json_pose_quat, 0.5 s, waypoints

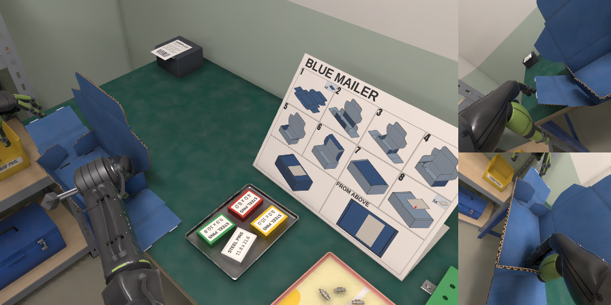R 526 -85 819, 24 -8 -97, 66 74 10, 0, tips 9 37 124, 23 45 124, 6 50 124, -10 43 54, -22 42 50. L 553 230 879, 28 -7 -96, -93 22 -29, 93, tips 15 7 124, 24 -101 126, 7 -102 125, -9 -40 66, -21 -39 59. Base. Camera 106 -575 1506, 65 32 -69, 44 -90 0
{"right": {"position": [0.526, -0.085, 0.819], "rotation": [0.126, 0.357, 0.925, 0.008], "gripper": 0.000, "thumb": [0.009, 0.037, 0.124], "index": [0.023, 0.045, 0.124], "middle": [0.006, 0.050, 0.124], "ring": [-0.010, 0.043, 0.054], "little": [-0.022, 0.042, 0.050]}, "left": {"position": [0.553, 0.230, 0.879], "rotation": [0.091, -0.615, 0.775, -0.116], "gripper": 0.093, "thumb": [0.015, 0.007, 0.124], "index": [0.024, -0.101, 0.126], "middle": [0.007, -0.102, 0.125], "ring": [-0.009, -0.040, 0.066], "little": [-0.021, -0.039, 0.059]}, "base": [0.000, 0.000, 0.000]}

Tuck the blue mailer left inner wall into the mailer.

{"right": {"position": [0.525, -0.093, 0.799], "rotation": [0.105, 0.364, 0.926, 0.006], "thumb": [0.017, 0.061, 0.115], "index": [0.021, 0.039, 0.121], "middle": [0.005, 0.042, 0.120], "ring": [-0.010, 0.043, 0.056], "little": [-0.022, 0.041, 0.051]}, "left": {"position": [0.533, 0.150, 0.873], "rotation": [0.135, -0.621, 0.755, -0.163], "gripper": 0.096, "thumb": [0.015, 0.009, 0.124], "index": [0.024, -0.103, 0.125], "middle": [0.006, -0.103, 0.125], "ring": [-0.010, -0.040, 0.065]}}
